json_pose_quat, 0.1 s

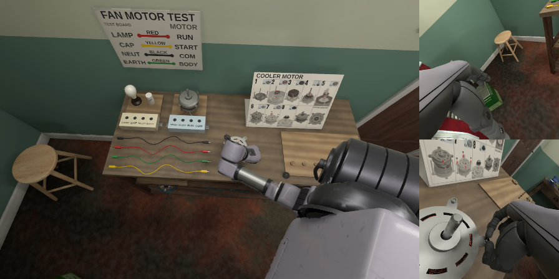R 213 -416 74, 1 0 -100, -65 -76 0, 0, tips 14 35 108, 22 55 109, 5 45 63, -12 43 56, -28 40 51. L 265 414 197, 0 0 -100, -99 -14 0, 96, tips 15 12 123, 26 -105 124, 5 -106 125, -16 -106 122, -40 -102 103. Base. Head -57 65. Camera 193 -51 953, 23 -35 -91, -84 -54 0
{"right": {"position": [0.213, -0.416, 0.074], "rotation": [0.000, -0.939, 0.343, -0.005], "gripper": 0.000, "thumb": [0.014, 0.035, 0.108], "index": [0.022, 0.055, 0.109], "middle": [0.005, 0.045, 0.063], "ring": [-0.012, 0.043, 0.056], "little": [-0.028, 0.040, 0.051]}, "left": {"position": [0.265, 0.414, 0.197], "rotation": [0.000, 0.755, -0.656, -0.001], "gripper": 0.096, "thumb": [0.015, 0.012, 0.123], "index": [0.026, -0.105, 0.124], "middle": [0.005, -0.106, 0.125], "ring": [-0.016, -0.106, 0.122], "little": [-0.040, -0.102, 0.103]}, "base": [0.000, 0.000, 0.000], "head": [-0.995, 1.134]}

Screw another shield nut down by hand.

{"right": {"position": [0.214, -0.415, 0.075], "rotation": [-0.001, -0.870, 0.493, 0.001], "gripper": 0.001, "thumb": [0.015, 0.038, 0.107], "index": [0.022, 0.052, 0.108], "little": [-0.027, 0.040, 0.051]}, "left": {"position": [0.265, 0.414, 0.198], "rotation": [0.001, 0.755, -0.656, -0.001]}}
